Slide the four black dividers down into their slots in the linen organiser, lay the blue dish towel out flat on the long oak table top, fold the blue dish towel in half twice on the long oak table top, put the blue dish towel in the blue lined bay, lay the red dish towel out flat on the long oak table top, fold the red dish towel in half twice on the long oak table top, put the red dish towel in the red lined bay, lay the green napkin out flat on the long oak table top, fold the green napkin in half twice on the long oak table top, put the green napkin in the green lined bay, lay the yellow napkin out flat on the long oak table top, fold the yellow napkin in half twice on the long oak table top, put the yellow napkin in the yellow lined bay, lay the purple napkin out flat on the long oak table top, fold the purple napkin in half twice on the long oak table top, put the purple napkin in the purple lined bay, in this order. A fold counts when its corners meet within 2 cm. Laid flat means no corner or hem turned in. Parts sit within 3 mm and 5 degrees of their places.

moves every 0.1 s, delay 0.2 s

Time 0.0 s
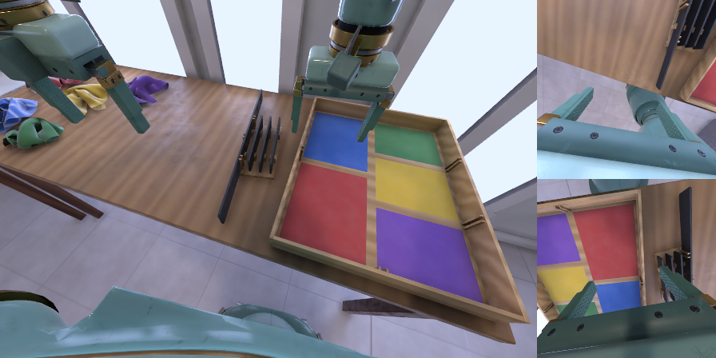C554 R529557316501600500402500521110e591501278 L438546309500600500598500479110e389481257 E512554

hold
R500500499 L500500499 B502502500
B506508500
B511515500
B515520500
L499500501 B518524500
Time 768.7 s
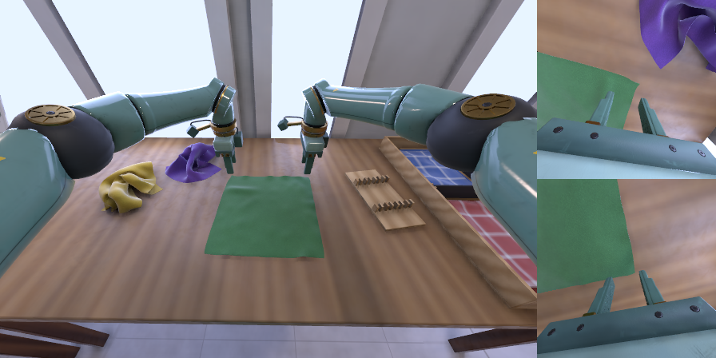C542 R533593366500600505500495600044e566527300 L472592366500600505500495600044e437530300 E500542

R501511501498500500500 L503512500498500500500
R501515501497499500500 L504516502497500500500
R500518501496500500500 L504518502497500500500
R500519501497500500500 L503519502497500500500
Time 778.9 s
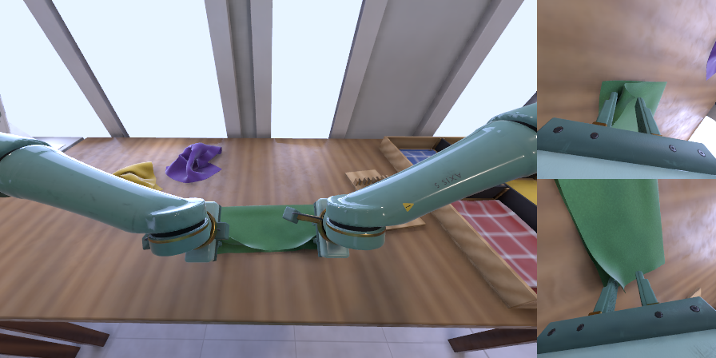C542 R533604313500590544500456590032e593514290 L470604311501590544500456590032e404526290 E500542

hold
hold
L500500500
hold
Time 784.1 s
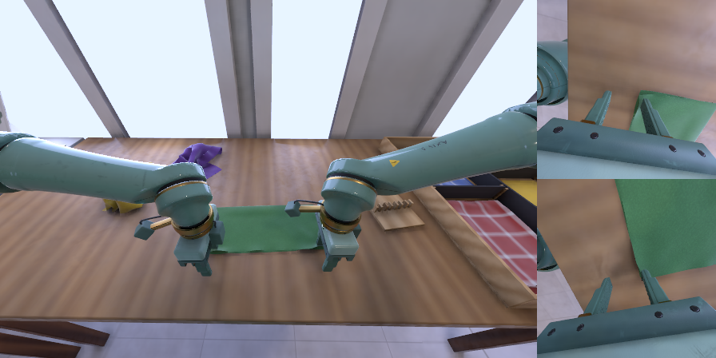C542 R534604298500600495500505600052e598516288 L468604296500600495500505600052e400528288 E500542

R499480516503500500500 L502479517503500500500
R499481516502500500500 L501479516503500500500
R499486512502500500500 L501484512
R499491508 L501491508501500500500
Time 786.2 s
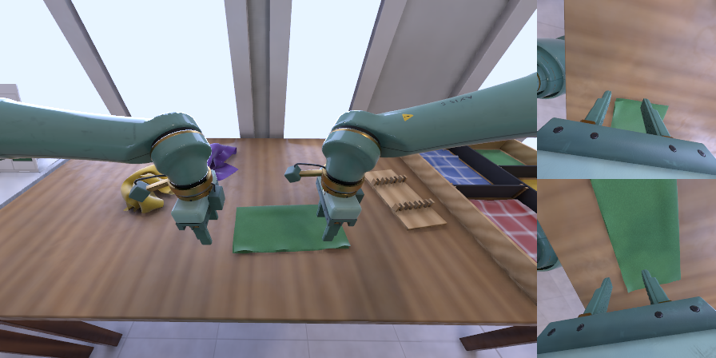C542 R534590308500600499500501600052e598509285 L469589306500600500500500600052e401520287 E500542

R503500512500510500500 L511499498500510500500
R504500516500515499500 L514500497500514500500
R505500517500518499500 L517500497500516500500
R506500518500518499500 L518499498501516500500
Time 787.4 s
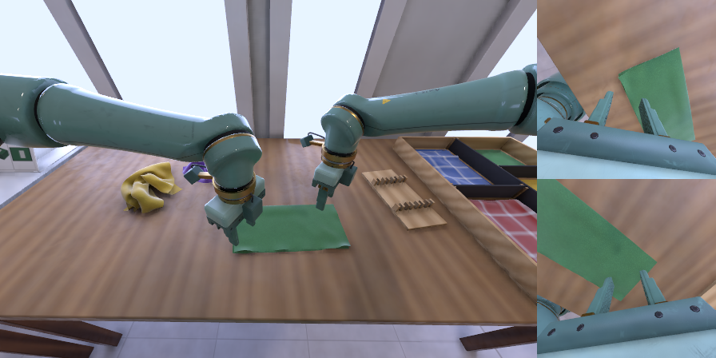C542 R539591329501600497563502577046e594513289 L489589303499600500558500582046e418517294 E500542

R505503513500517499500 L521501498500515501500
R506504508500515500500 L523502499500515501500
R505503504500512501500 L526503500500513500500
R503502502500511501500 L528504502501512500500
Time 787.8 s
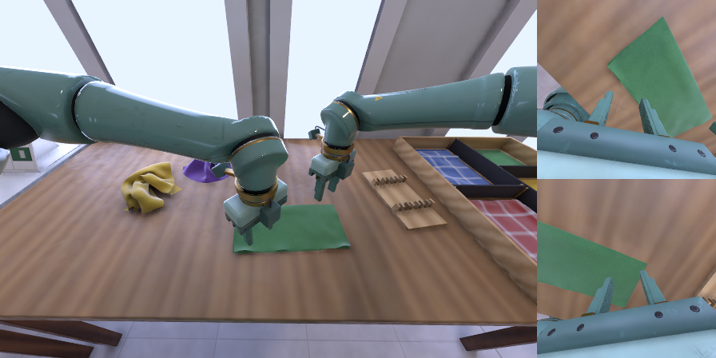C542 R541592335502600496581501558046e592515291 L498589303498600501576501565046e428516296 E500542

R502502501500510500500 L529505503501511501500
R502503500500510500500 L529506503500511501500
R503504499500510501500 L528506502500511501500
R503504499499510501500 L528506502501511501500
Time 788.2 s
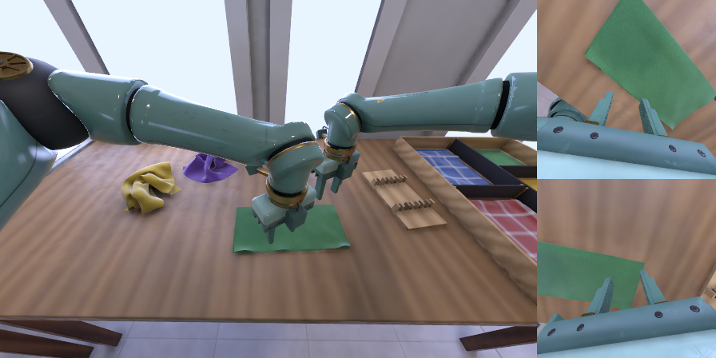C542 R543594336500600495590502544046e593517291 L510591304497600501586502550046e440518298 E500542

R503503498499509501500 L529505503501511500500
R502503498500509501500 L529505504501512500500
R503504498500510501500 L529505504501512501500
R503504498500510501500 L529505503501511501500
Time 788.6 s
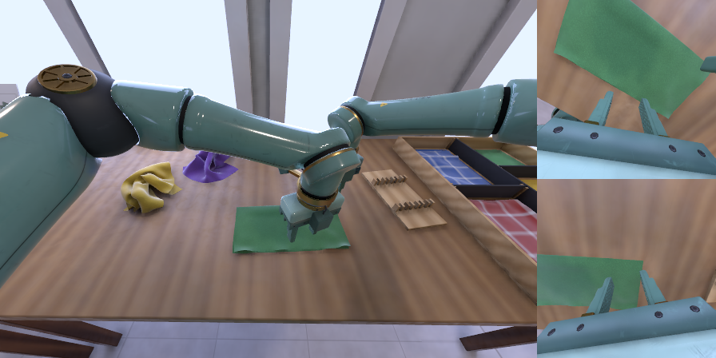C542 R544596336498600494595504530046e594518291 L523594306496600502594503535046e454520298 E500542

R504504498499510501500e503499498 L530505503501511501500
R503504498499510501500e502500499 L530505503501511501500
R502503498500509501500 L529505503500511500500
R502503498500509500500 L526505502500511500500e526514491
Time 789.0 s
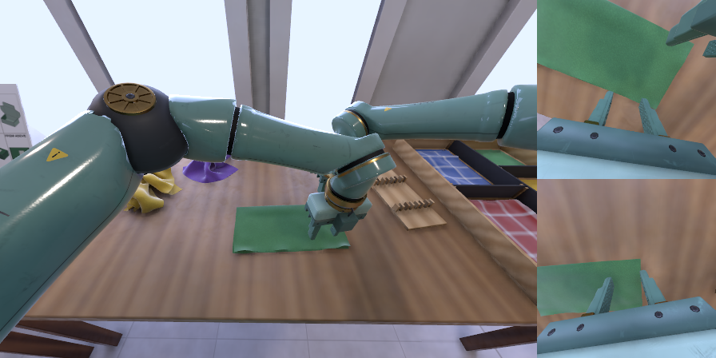C542 R545598336496600494599505515046e596519290 L536597307494600504598505518046e468523295 E500542

R501502499500507500500 L521503501501509500500e516528497
R501501499500504501500 L513502501501505500500e506540502
L505501502e501529502
R500500499
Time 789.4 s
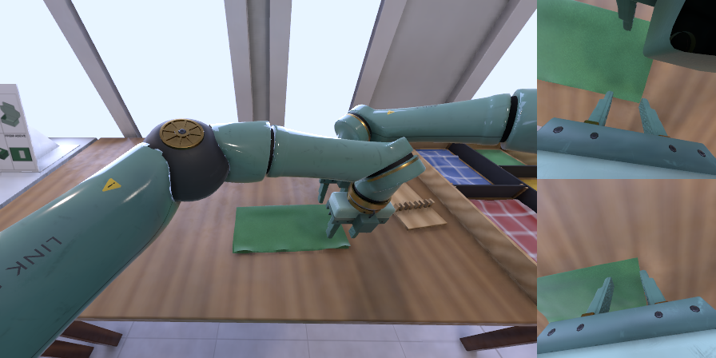C542 R546599335494600495600506503046e598520290 L546598308494600504600506503046e479530291 E500542

L499500500
hold
hold
hold
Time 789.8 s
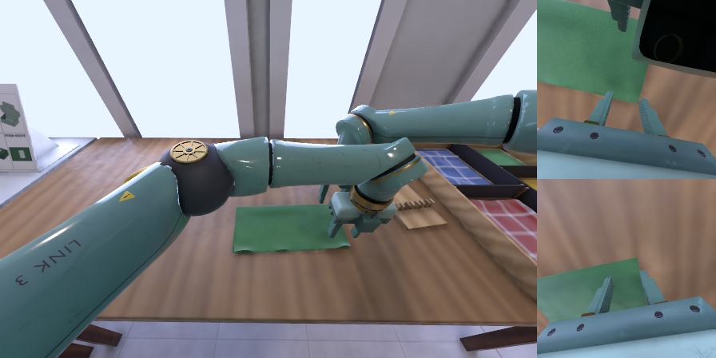C542 R546599335494600495600507503046e598520290 L547599309494600505600506503046e479538291 E500542

R500498499 L500498499
Re500501501 Le500502502
R500498500e502503501 L500498499e499505504
Re503506502 Le498506507
Re504507502 L500499500e498506508
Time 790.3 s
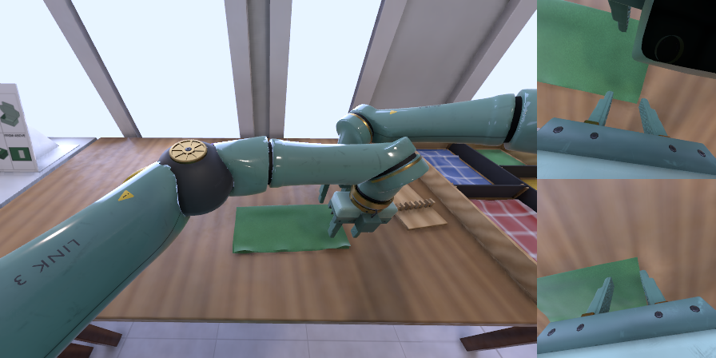C542 R546598335494600495600507503046e599520289 L547598308494600505600506503046e479537292 E500542

Re504509502 Le499507508
Re504508502 Le499507507
R500499499e503508502 L500500499e499507506
R499501499e502506502 Le500505504
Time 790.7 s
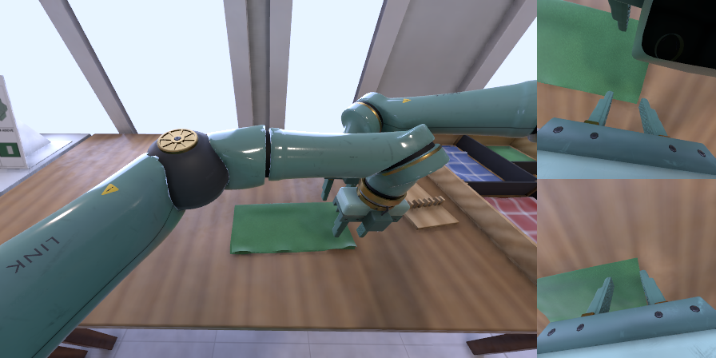C542 R546591331494600495600507503046e600516286 L547590304494600505600506503046e478533290 E500542

Re500504502 L499500500
R500499499
hold
hold
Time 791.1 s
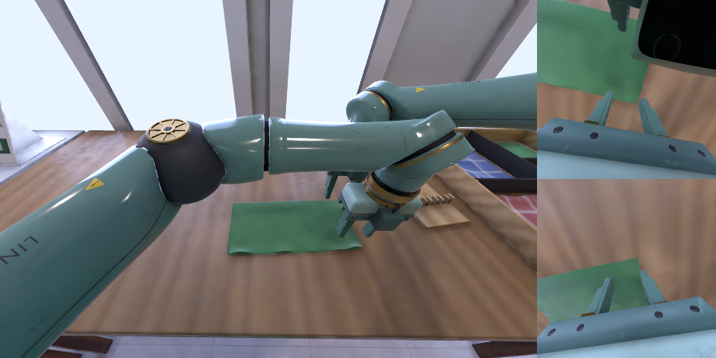C542 R546586328494600495600506503046e602513283 L547586301494600505600506503046e478530290 E500542

hold
R498500500 L499500499 B500499500
R496500499 L496500499 B500496500
R493500499 L493500499 B500493500
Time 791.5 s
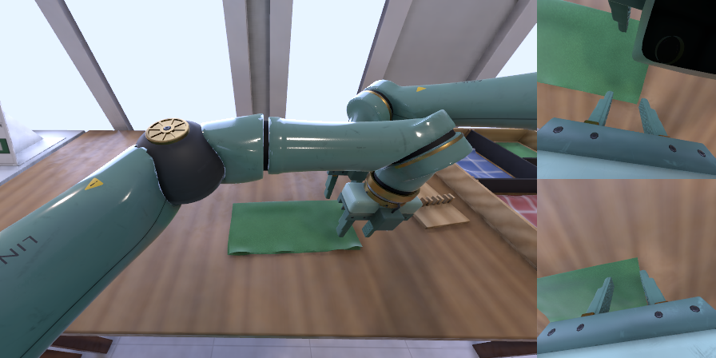C542 R546586328494600495600507503046e602513283 L546586301494600505600506503046e478530290 E500542

R491500499 L491499499 B500491500
R489499499 L490499499 B501490500
R491499499 L491499500 B501490500
R494500500 L494500500 B500493500
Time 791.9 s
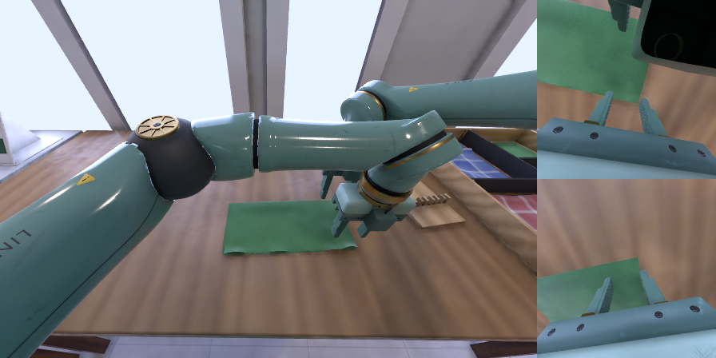C542 R543586327494600495600506503046e599513284 L543586301494600505600506503046e475530291 E500542

hold
hold
hold
hold
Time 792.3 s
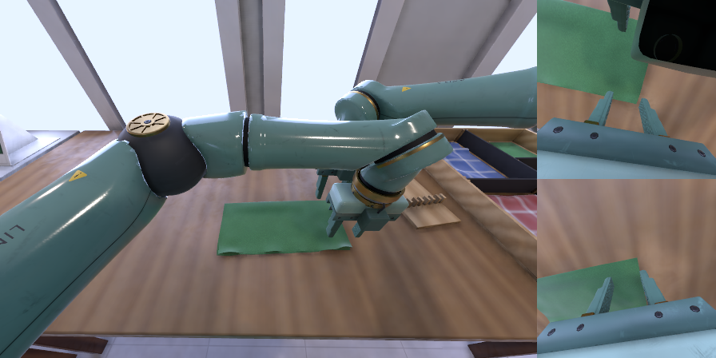C542 R541586328494600495600507503046e598513286 L541586301494600505600506503046e472530293 E500542

hold
hold
R500502500 L501502499
R501505500 L502505499500499500500
R503510500500499500500 L503510500
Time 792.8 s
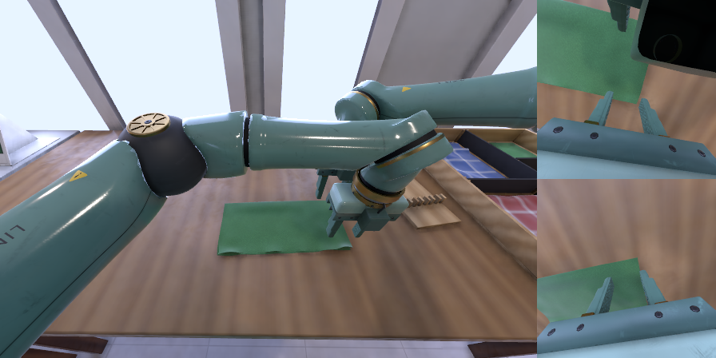C542 R541586328494600495600507503046e598513286 L541586301494600505600506503046e472530292 E500542

R504513500 L504514500500498500500
R503515500500499500500 L504516500
R501515499 L503515501
R500511499 L501511500
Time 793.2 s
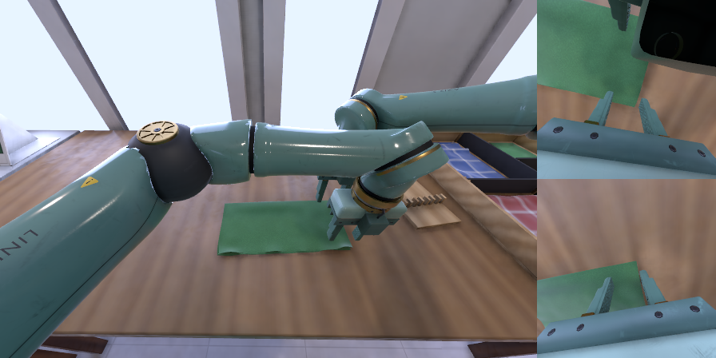C542 R542590328494600494600507504046e599515286 L542590301494600504600506505046e474533292 E500542

R500507500 L500507499
L500503499
R500503500
hold
